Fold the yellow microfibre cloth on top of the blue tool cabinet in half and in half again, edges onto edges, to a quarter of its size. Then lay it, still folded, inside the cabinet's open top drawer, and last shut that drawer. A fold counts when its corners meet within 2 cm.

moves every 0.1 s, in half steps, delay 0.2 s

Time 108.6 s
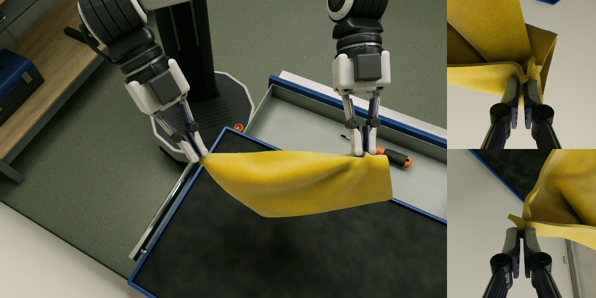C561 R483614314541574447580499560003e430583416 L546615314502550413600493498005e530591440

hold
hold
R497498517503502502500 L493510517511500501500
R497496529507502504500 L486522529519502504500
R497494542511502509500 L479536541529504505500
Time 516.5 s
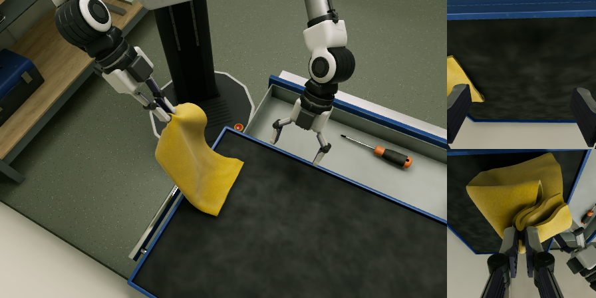C561 R463639351547585475548500588007e417561434 L533678346473587460583500444096e530595438

R498438512499500497500 L535494527492522507500
R498440512499500497500 L535496527492524507500
R496454511499500497500 L535496527492524507500
R496472511 L532500525493526508500
R497502510 L524502518494524506500
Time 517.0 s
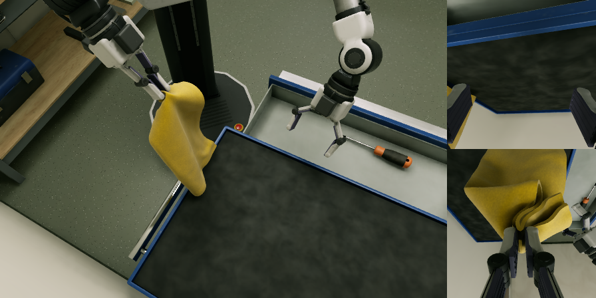C561 R463625353548583473548500588007e415557441 L541677353460582460570500429096e541594441

R498522508 L515504513497520505500
R497528505 L508504509498514503500
R495520504 L503502506499510502500
hold
hold
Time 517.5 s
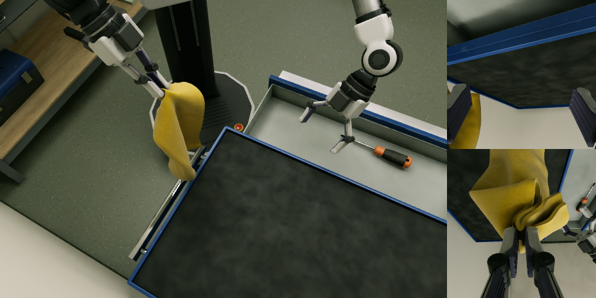C561 R463627355549583474548500588007e414556442 L546678356449579465557500418096e549598442

hold
hold
hold
hold
hold
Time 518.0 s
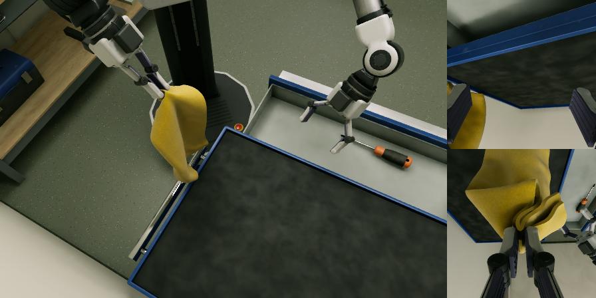C561 R463627355549583474548500588007e414556442 L547678356449579465556500417096e550599442

L496498502
L497498501
hold
hold
L498498503
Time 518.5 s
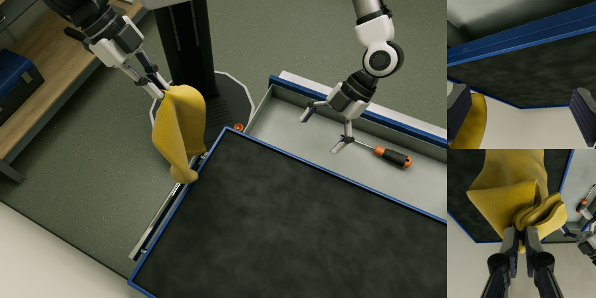C561 R463627355549583474548500588007e414556442 L546678356449579465556500417096e550599441

hold
hold
hold
hold
hold
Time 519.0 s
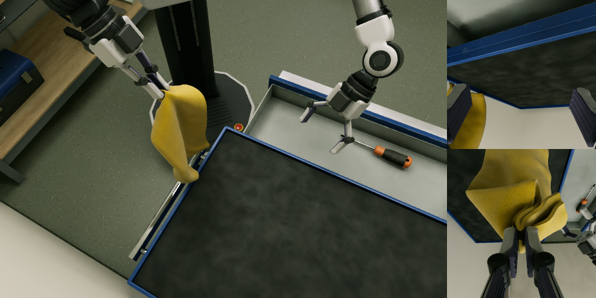C561 R463627355549583474548500588007e414556442 L546678356449579465556500417096e550599441

hold
hold
hold
hold
R491498508498500499500
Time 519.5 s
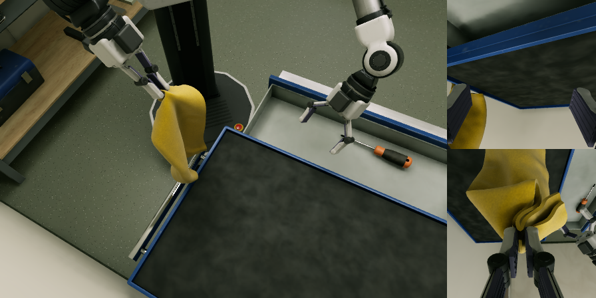C561 R463627355549583474548500588007e414556442 L546678356449579465556500417096e550599441

R480496514
R467494521
R462496522
R472512516
R488526509
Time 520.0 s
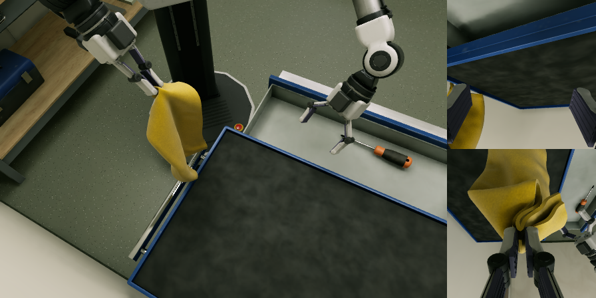C561 R458627357549583473548500588007e411554444 L546678356449579465556500417096e550599441

R502528501
R505522499
hold
R500502504
hold
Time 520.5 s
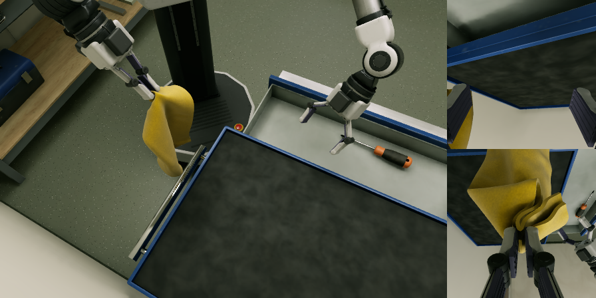C561 R457632358549583473548500588007e409554443 L546678356449579465556500417096e550599441

R498498503
hold
hold
hold
R499498502
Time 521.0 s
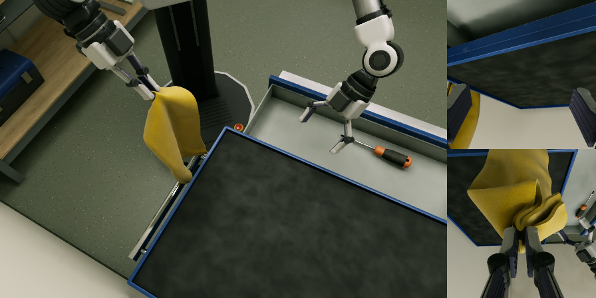C561 R457632358549583473548500588007e409555443 L546678356449579465556500417096e550599441

R501498503
hold
hold
hold
hold
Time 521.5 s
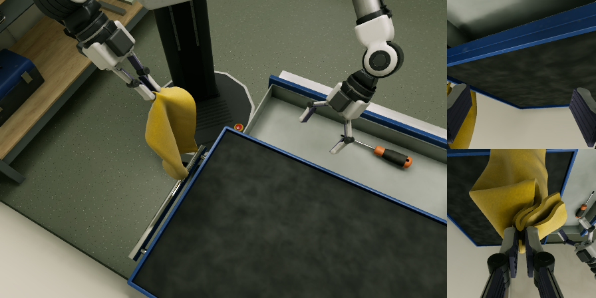C561 R457632358549583473548500588007e409555443 L546678356449579465556500417096e550599441

hold
hold
hold
hold
hold
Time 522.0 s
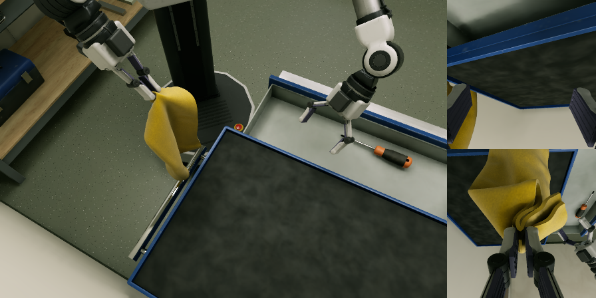C561 R457632358549583473548500588007e410555443 L546678356449579465556500417096e550599441

hold
hold
hold
hold
hold
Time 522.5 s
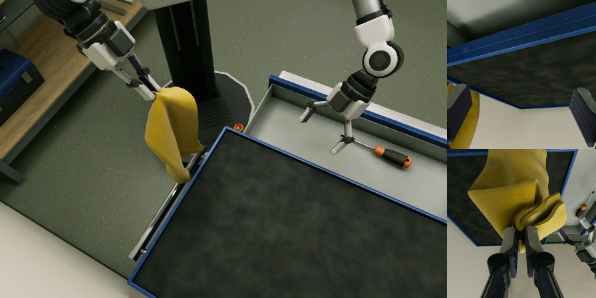C561 R457632358549583473548500588007e409555443 L546678356449579465556500417096e550599441

hold
hold
hold
hold
hold
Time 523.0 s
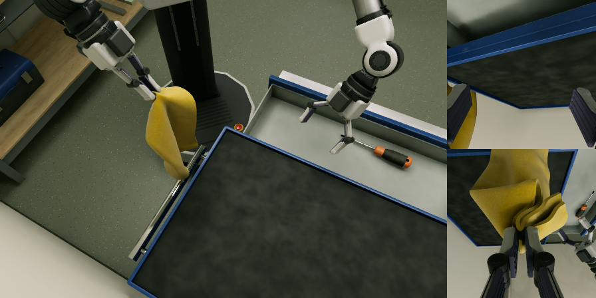C561 R457632358549583473548500588007e409555443 L546678356449579465556500417096e550599441

R494498490501508498500
R491498479501518498500
R488500465500528500500
R491500460498534499500
R507500463498530499500
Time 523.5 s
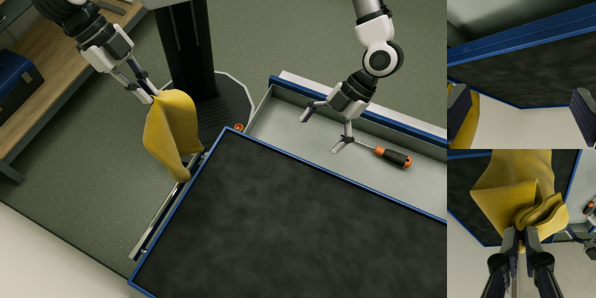C561 R456632355547583470554499584007e409555442 L546678356449579465556500417096e550599441

R527500474498524499500
R540502486498514499500
R547502495498508499500
R548504497498504499500
R547504499
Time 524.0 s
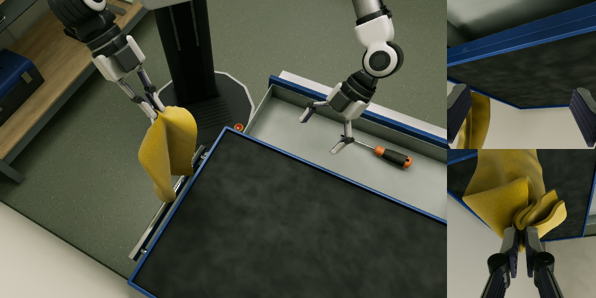C561 R461633348541582461570499572007e416558440 L546678356449579465556500417096e550599441

R545504498
R546506496498500496500
R545512494498498496500
R544514491496494495500
R543516490498492496500
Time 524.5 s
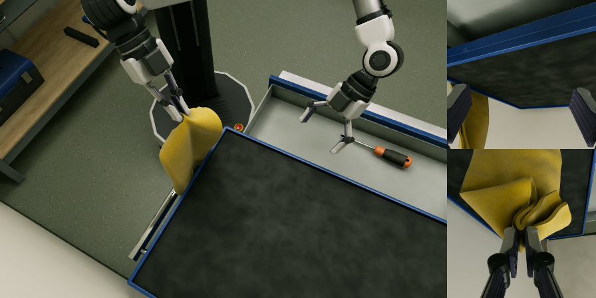C561 R473635346541582459571500571007e427561439 L546678356449579465556500417096e550599441

R538514490498492496500
R530512492498494496500
R519506495497496498500
R509502501
hold
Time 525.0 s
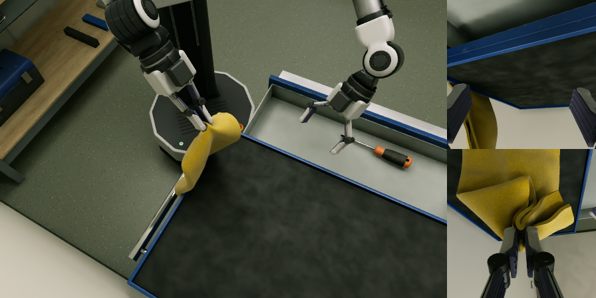C561 R483639344545580460567500574007e433566436 L546678356449579465556500417096e550599441

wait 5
R496498502
hold
hold
R496498502
hold
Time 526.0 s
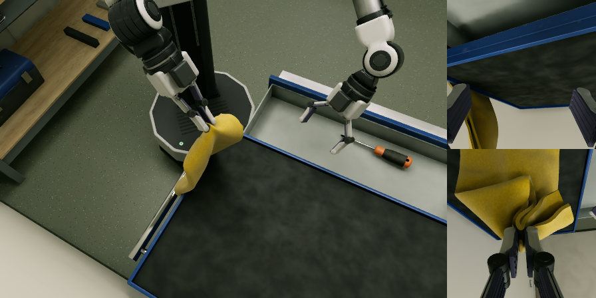C561 R484639343545580460566500575007e434567435 L546678356449579465556500417096e550599441

hold
R508502498499496497500 L499498506500502500500
R521508491498494496500 L499496509500504500500
R533514482496492495500 L501496514500506500500
R542516478496490495500 L503494515500506500500
R546516476495488493500 L503494518500508500500
R546516476495488493500 L502492517500508500500
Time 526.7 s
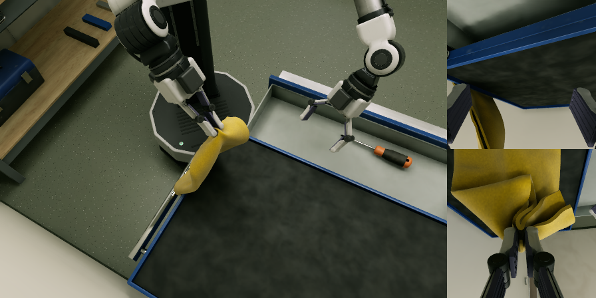C561 R489641341548578461563500577007e435570433 L547678357448579467554500416096e550599442

R543516476495488493500 L502494517500508500500
R545516477495490493500 L500494516500506500500
R545516477493490492500 L499496518500506500500
R546518476493492492500 L499496518500506500500
R546516476493492489500 L498496515500506500500
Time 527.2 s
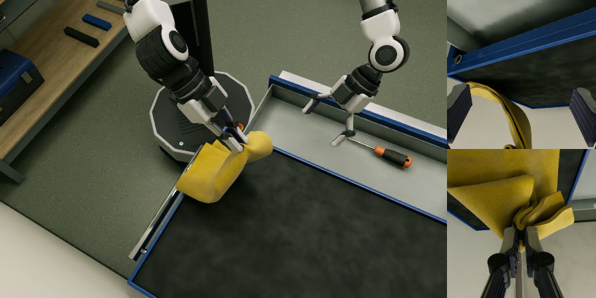C561 R501646334556574463556499583007e439579425 L548677361446579470549500413096e552597443

R545516477493494489500 L499496513501506498500
R545516477493494489500 L497498514501506498500
R543514476494496487500 L497498514500506500500
R544514475494496487500 L495498513500506500500
R543514476493496489500 L497496514
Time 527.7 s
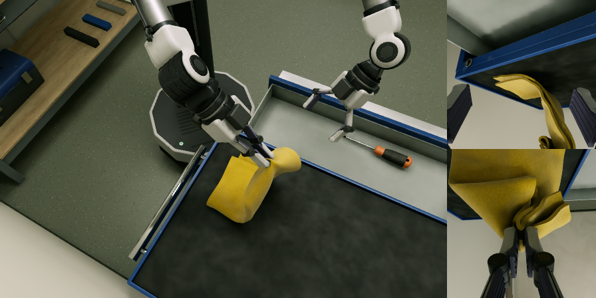C561 R513650328563568463550500586007e443591417 L548677364445579473545500410096e553596445

R533512482493496492500 L496498511500504500500
R520506489495498493500 L498498508
R509502496
hold
hold
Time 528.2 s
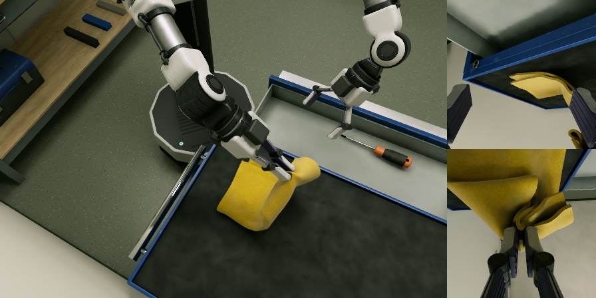C561 R522654323569562463548500588007e446605412 L548677366444579474542500409096e553595445

hold
L496498502
hold
R494498506
L496496502
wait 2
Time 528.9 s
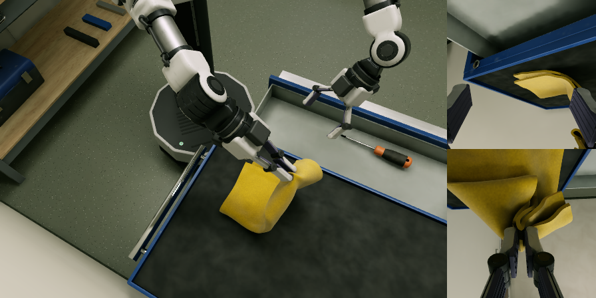C561 R523654322569562462548500588007e446606411 L548677366444579475542500409096e553595445

L496498502
hold
hold
L480500498501494498495
L462502494502486497487
L440502489503480495500
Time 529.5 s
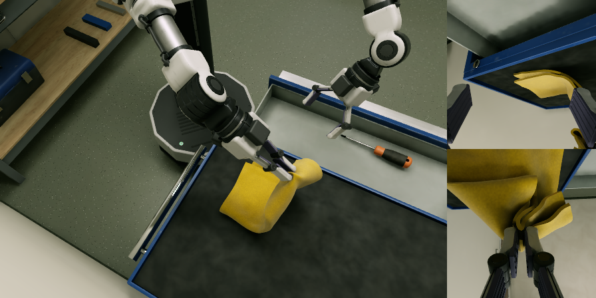C561 R522654323569562462548500588007e446605411 L548677366444579474542500409096e553595445

L430502485503474495489
L425502482504472493500
L425504482504470493490
L428504482504472493500
L428506482503470495492
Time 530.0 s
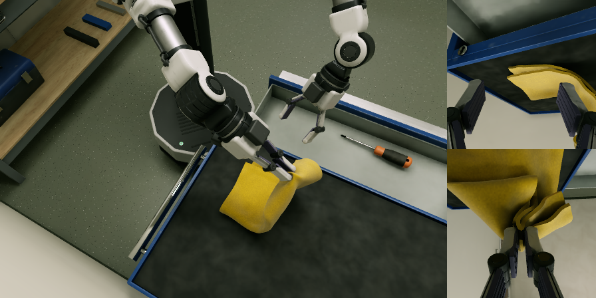C561 R522654323569561462548500588007e446605411 L533678362454582467559501419070e541589444

L433508480503472495500
L440512480503476495494
L451516477505480496500
L458520476506482497495
L462522474506482497500
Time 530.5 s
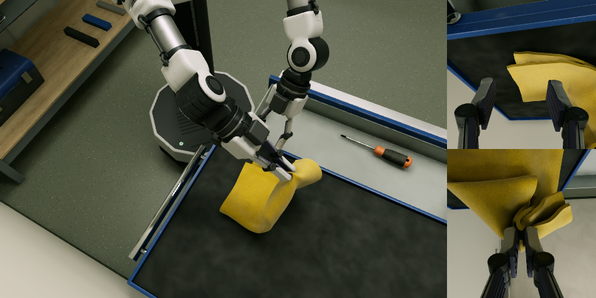C561 R522654323569561462548500588007e446605411 L517681356466586460576500435052e522587441

L465522473506484494494
L465522473506484494500
L467522474505484496500
R497498505500498500500 L472518480504486498500
L483512486501490498500
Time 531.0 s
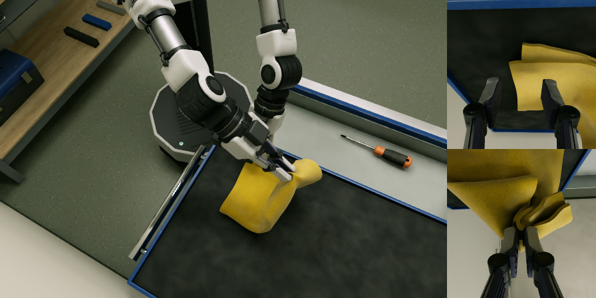C561 R522654322569561462548500588007e446605411 L508687349476589462585500447042e512594437

hold
L497500501500498500497
hold
hold
hold
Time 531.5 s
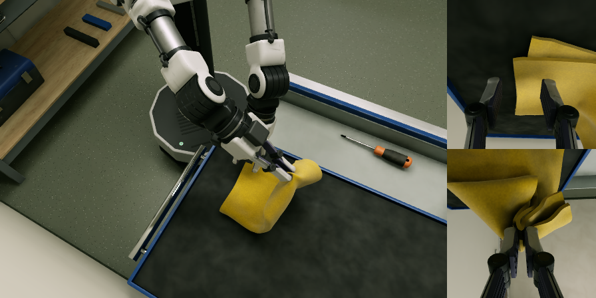C561 R522654322569562463547499588007e446606411 L505689346479590462588500452039e509599435

hold
hold
hold
hold
L503498506
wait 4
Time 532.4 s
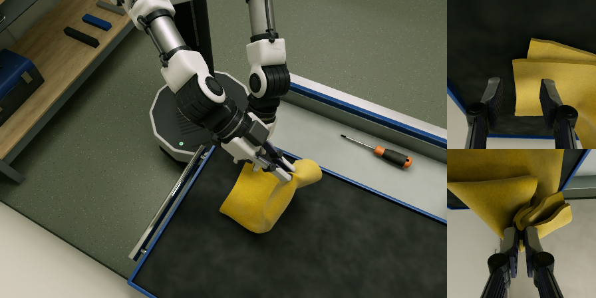C561 R522654322569562463547499588007e446606411 L505689346479590462588500452039e509598435

L500512496501506498500
L501524489501512498500
L501528491
L501520498500504500500
L498512503
hold
L498502503
